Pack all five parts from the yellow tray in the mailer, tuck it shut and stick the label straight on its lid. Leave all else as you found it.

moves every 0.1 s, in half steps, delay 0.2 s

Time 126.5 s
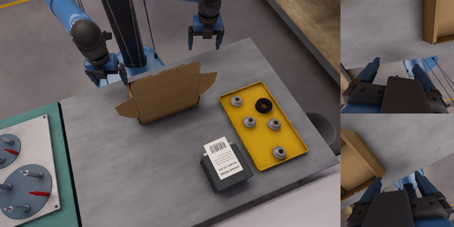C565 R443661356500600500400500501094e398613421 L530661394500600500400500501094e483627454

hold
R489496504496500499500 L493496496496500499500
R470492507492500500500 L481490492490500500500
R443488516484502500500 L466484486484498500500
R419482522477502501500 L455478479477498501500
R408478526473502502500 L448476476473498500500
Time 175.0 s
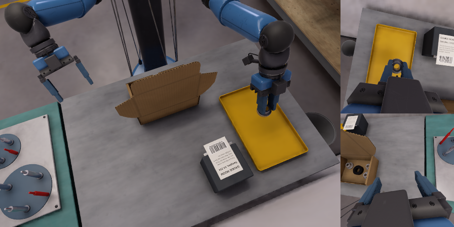C565 R423641335537576447418500443094e424627436 L571652323515590458406500465026e537623419

L440494593
L433496585
L423496577
L412498568
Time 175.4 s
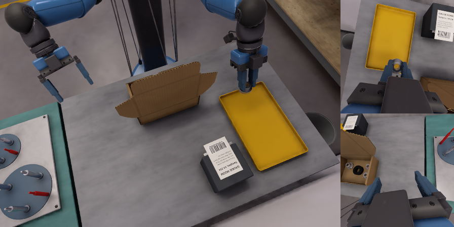C565 R423641335537576447418500443094e424627436 L558651344515590458406500465026e529628439

L404500552
L399500536
L395502521
L391502510
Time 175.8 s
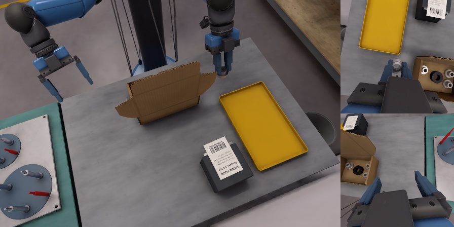C565 R423641335537576447418500443094e424627436 L540650358515590459406500465026e527627456

L389506501
L394512496
L417538495
L444566495
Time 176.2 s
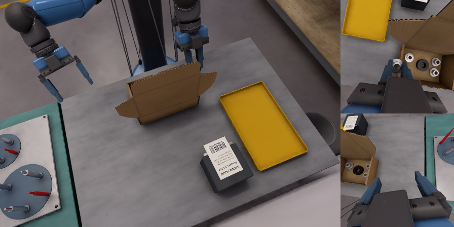C565 R423641335537576447418500443094e424627436 L516650361516590458406500465026e530627456

L474582498
L493582503
L501570502
L500552500
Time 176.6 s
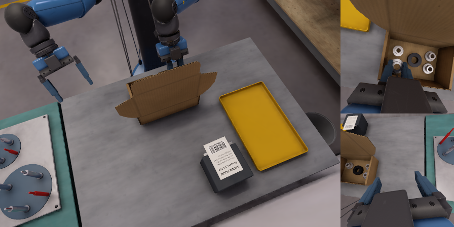C565 R423641335537576447418500443094e424627436 L503663360515590459406500465026e531628453

L500534500
L500520502
L500508502
L500502500
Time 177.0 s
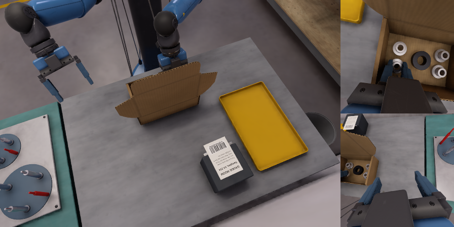C565 R423641335537576447418500443094e424627436 L503675360515590459406500466026e532627455

hold
hold
L500502500500500498515
L500502500500500498512
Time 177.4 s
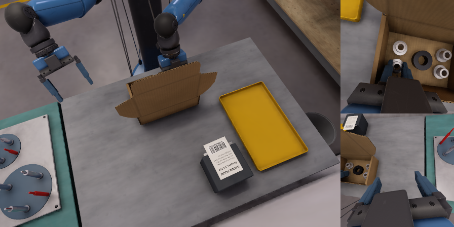C565 R423641335537576447418500443094e424627436 L503676360515590459406499466026e532627455

hold
hold
hold
hold
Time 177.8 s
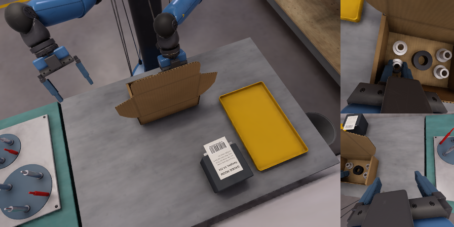C565 R423641335537576447418500443094e424627436 L503676360515590459406500466026e532627455

L500496500
L500482500
L500466500
L500442500
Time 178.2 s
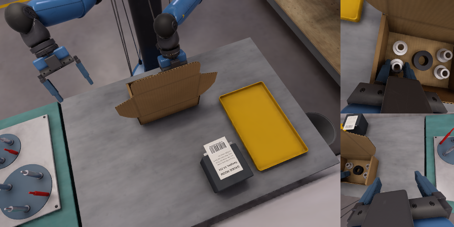C565 R423641335537576447418500443094e424627436 L503676360515590459406500466038e532627455

L502424500
L504418501502504500500
L507418504504510501500
L514420511506518501500
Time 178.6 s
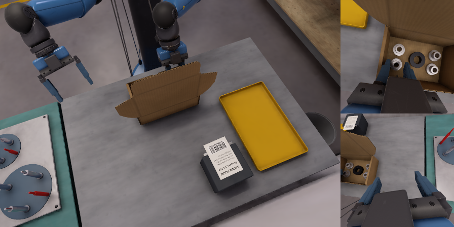C565 R423641335537576447418500443094e424627436 L503664360515590459406500466038e531628454

L517426514508526502500
L515446514508522502500
L510468510506516501500
L503486505
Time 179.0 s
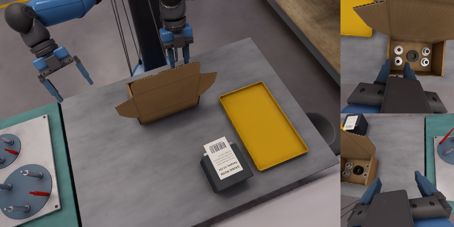C565 R423641335537576447418500443094e424627436 L506647362508592461402500479038e529628451

hold
L500500500
hold
R500498500
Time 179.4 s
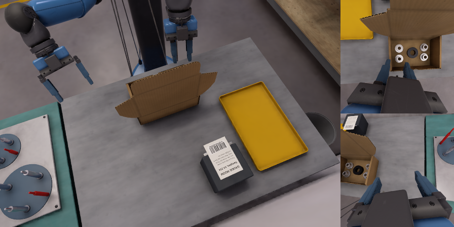C565 R423641335537576447418500443094e424627436 L507642364505593463401499486038e529628450

R500490500e500490500 L500490500e500490500
R500476500e500476500 L500474500e500476500
R500460500e499464498 L500460500e500464498
R500450502e499460496 L500452500e499460496
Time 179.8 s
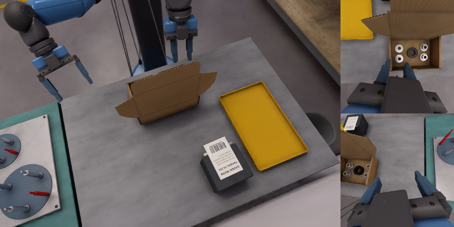C565 R423640335537576447418500443094e424627436 L507641364505593463401499486038e529627450

R500450502e499460496 L500450500e499460496
R500458500e499460498 L500456500e499460498
R500462500e500460500 L500462500e500460500
R500462500e500460500 L500464500e501460502
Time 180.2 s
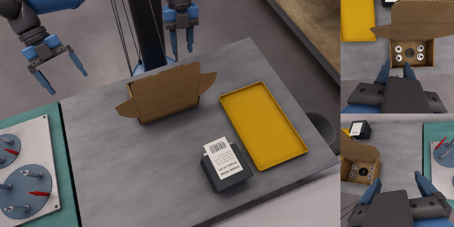C565 R423629335537576447418500443094e424618435 L507630364505593463401499486038e528619449

R500470500e501460504 L500470500e503460507
R500486500e501472504 L500484500e503472507
hold
hold
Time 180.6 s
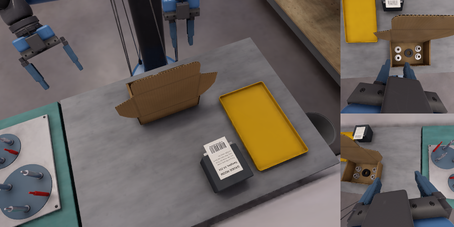C565 R423622335537576447418500443094e424609435 L507623363505593463401499486038e529610450

hold
hold
hold
B497497504
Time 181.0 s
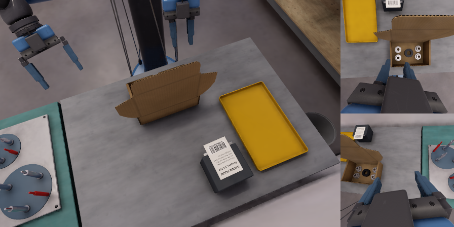C565 R423622335537576447418501443094e424608436 L507623363505593463401500486038e529609450

B492489513
B485480522
R493498504500500500500 B480474529
B478471533
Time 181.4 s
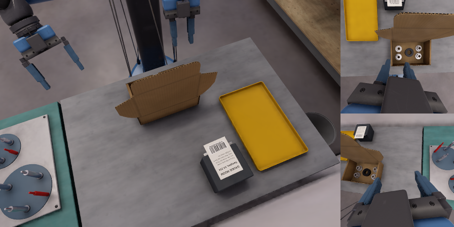C565 R424622335538577449420500440094e422608436 L507623366505593463401499483038e527609452

B478470534
B479472532
L505502497 B483477526
B489485517
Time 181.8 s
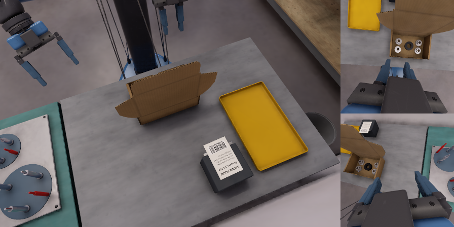C565 R420622339544576452426500433094e410608438 L500623378510593463404500473038e513609465

hold
hold
hold
hold
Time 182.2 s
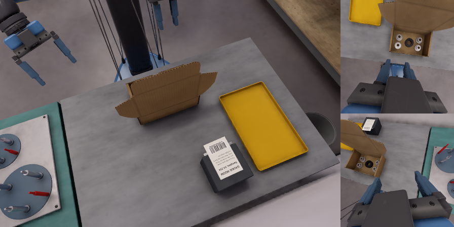C565 R419622339546576454429500430094e403608439 L497623382512593464405500469038e504609471

hold
hold
hold
hold
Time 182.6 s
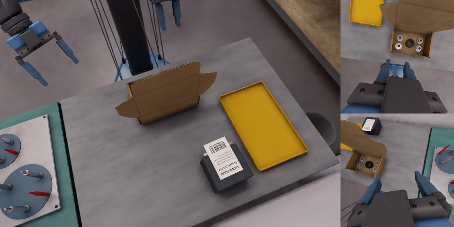C565 R420622339545577455429500430094e404608439 L498623382511593464405499469038e505609471

hold
hold
R510502494500492500460 L515500489498512501503
R517502488500484502460 L525502479496524501500
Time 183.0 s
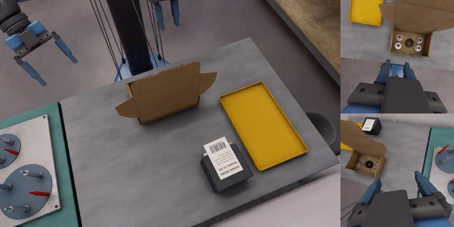C565 R420622339545577455429500430094e404608439 L498623382511593464405500469038e504609471

R522504483501480502460 L533504473496530501500
R528504478501476502500 L536504469493534503500
R532506477501474502460 L538504468493536503495
R534506479501474502462 L540504468493536503500
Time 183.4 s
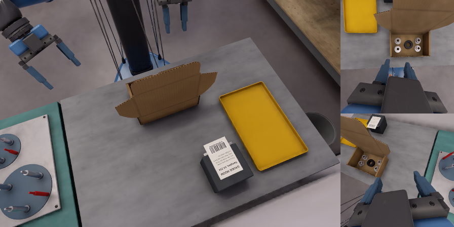C565 R424623336550577461438500421082e403609434 L504624377503592460401498488041e504609471

R532504479501474502500 L540504468493536503500
R528502478500474502500 L538504470494536501505
R527502480500474502500 L538504470494534501500
R527504480501474502500 L540504470493534503500
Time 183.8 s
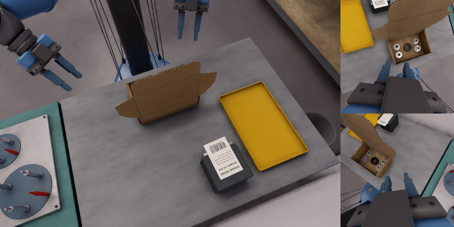C565 R431624331555579472455499410036e402608423 L513625370489589457401495516036e504609466

R527504480501474502500 L542504471493536503500
R527504480500474502500 L541504473494536501500
R529504480500474502500 L541504473494536501500
R527504480501474502500 L541502473493536503500
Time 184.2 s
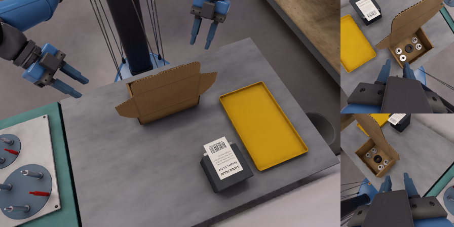C565 R437625327558580484475499403036e402607412 L522626363475587457410495543036e507608457

R527502480501474502500 L539502472493534503500
R525502479500474502500 L537504472494534501500
R525502481500474502500 L539502474494536501500
R525502481501476502500 L538502476493534503500
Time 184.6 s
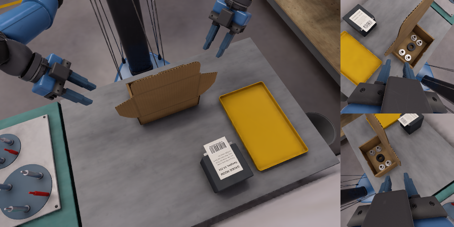C565 R444626322559581497495500400036e404604401 L531627357462584461425497566036e515606446

R520502484501480502500 L534502477495530503500
R515502489500486502500 L529502480496524501500
R508502494 L517500490498514500500
R502500500500498500500
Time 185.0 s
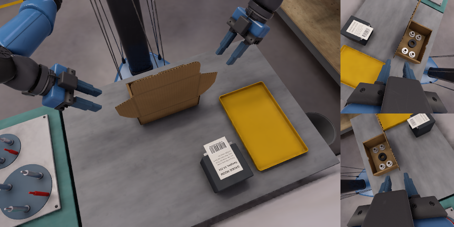C565 R449627318557582507512500401036e406600391 L539627351452582469444499583036e524601436

hold
hold
hold
hold
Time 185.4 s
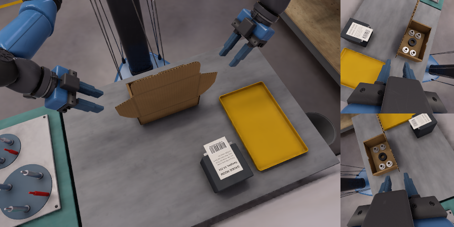C565 R449627318557582508514500401036e407599390 L540628351451582470447499585036e526599433

hold
R498500500
hold
hold
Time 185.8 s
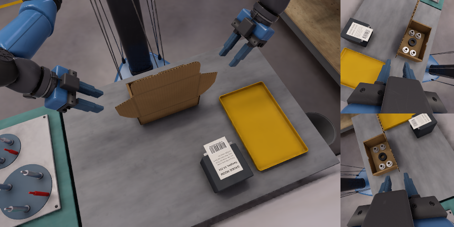C565 R449627318557582508514500401036e407599390 L540628351451582470447499585036e526599433

R500500502
hold
R506508499 L495508497
R516520500 L487522493
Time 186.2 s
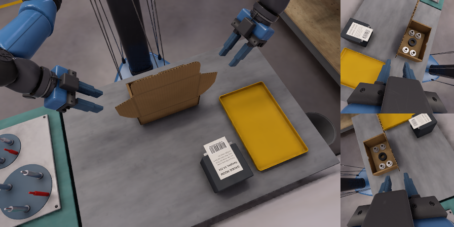C565 R449627318557582508514500401036e407599390 L540628351451582470447499585036e526599433

R524532501 L480534489498500500500
R530540505 L475540486
R531544507 L473542485
R530544505 L475542486
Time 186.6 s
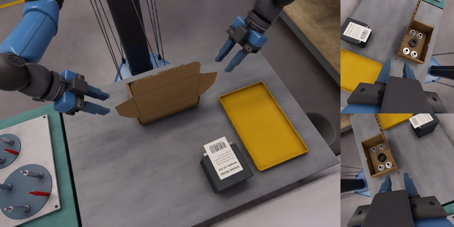C565 R453632318557582509514500401036e408600390 L537633349451582470447500585036e524600433

R526540504 L478538487
R522532503 L482530488
R516520504 L487518493
L494506499
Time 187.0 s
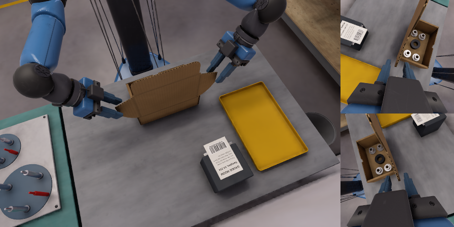C565 R460642319557582509514501401036e410600392 L531642345451582470447500585036e522600433

hold
hold
R500500500498500500464 L500500500500500500464
hold
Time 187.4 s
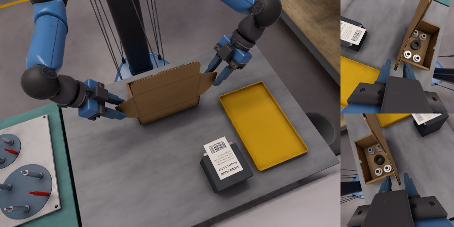C565 R461644319557582508514500401036e410600392 L530644345451582469447500585036e521601433

hold
hold
hold
hold
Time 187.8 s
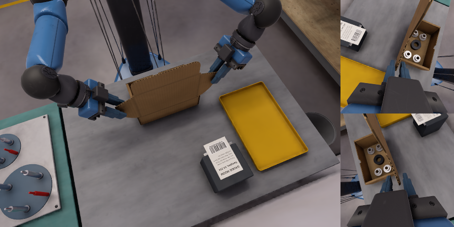C565 R461644319557582508514500401024e410600393 L530644345451582469447500585010e521601433

hold
hold
hold
hold
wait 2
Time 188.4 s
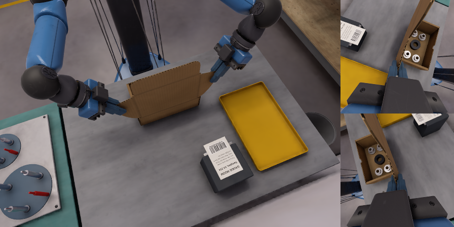C565 R461644319557582508514500401006e410600393 L530644345451582470447499585006e521600433

R498498500 L500496500
hold
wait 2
R499498504500508502500 L499498506500492498500
R498498508500516500500 L496498509500482498500
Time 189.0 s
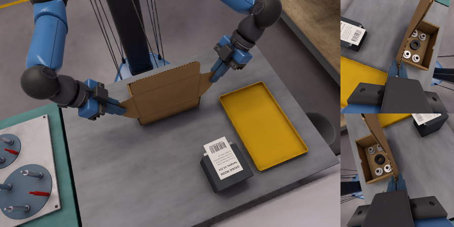C565 R461644319557582508514500401006e410600393 L530644345451582470447500585006e521601433

R497498514500524500500 L495498513500476500500
R496498516500528502500 L492498517500472500500
R498500518500532502500 L490498518500468500500
R497500520500536500500 L488500518500466500500
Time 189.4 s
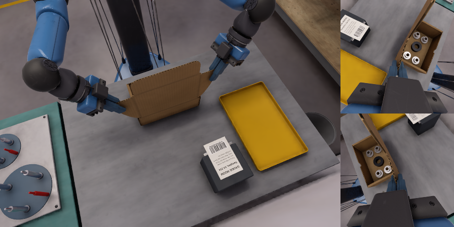C565 R461644321558582500501500400006e409603397 L529644346456582463436500576006e519603438

R499500520500536500500 L486498515500464498500
R502500519500536500500 L484498515500462498500
R506500518500538500500 L483498510500462500500
R506500518500538500500 L484498507500464500500
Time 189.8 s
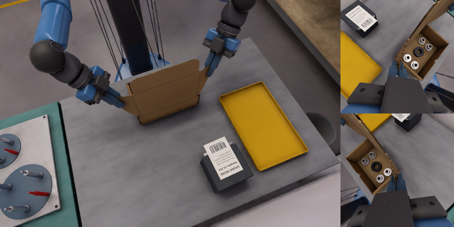C565 R460644325556582485474500404006e408606409 L527644350468582453417500556006e512606448

R509500516500536500500 L485498505500464500500
R511500513500536500500 L485500505500464500500
R511500513500536500500 L485498505500464500500
R512500511500536500500 L483498502500462500500
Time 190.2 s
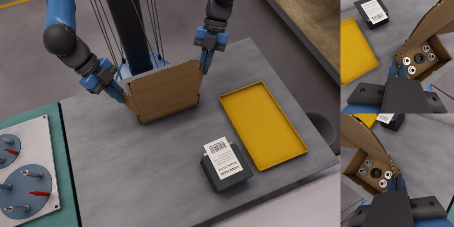C565 R462644328549582470447500415006e406608419 L523644352482582445405500530006e507608457

R512500511500536500500 L484498500498462500500
R512500511500536500500 L484498500498464500500
R512500511500536500500 L485498501500464500500
R514500511500536500500 L486498499500464500500
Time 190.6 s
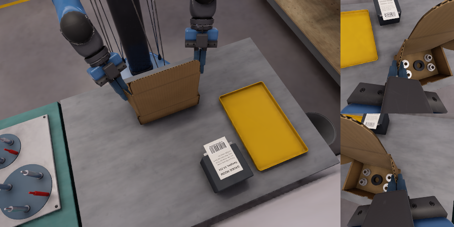C565 R464644330538582457425500434006e405609425 L520644352499582442400500501006e504609463

R514500511498534500500 L486498499498466500500
R512502511495532497500 L485500501496468499500
R507504514489526495500 L485504505488474497500
R502508517483520492500 L488506509483480494500
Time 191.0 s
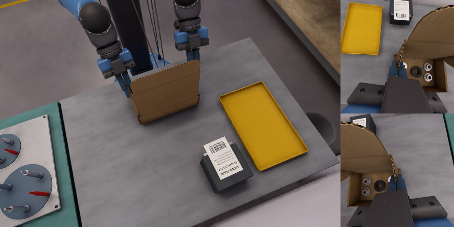C565 R466644332525581447410500457006e404609427 L517644352515581444403500474006e504609464

R499510520478512491500 L490510516477486493500
R497514524474506490500 L492514519471492491500
R493520523470502489500 L491518521470498489500
R493522523466500488500 L493520521468500488500
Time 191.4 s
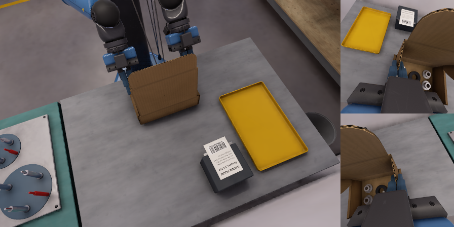C565 R467645336521571433405501470006e400609432 L515646354527571435408499461006e504609471

R493524521466500488500 L494522519466500488500
R494526519468500488500 L494524519468500488500
R494526515469500491500 L494524515470500489500
R495528513471500491500 L497526514470500489500
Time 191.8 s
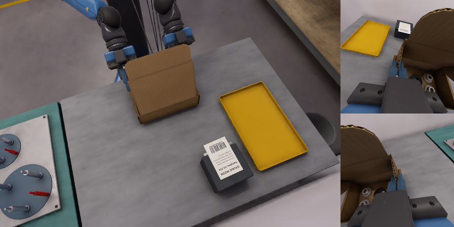C565 R465650340527549417404503471006e390607440 L513650358533549419408497461006e506607482

R495528511473498492500 L497526512474500490500
R496526509475498492500 L496524509478498491500
R497520505481500494500 L497518505481498494500
R500514502487500495500 L500512502485500494500
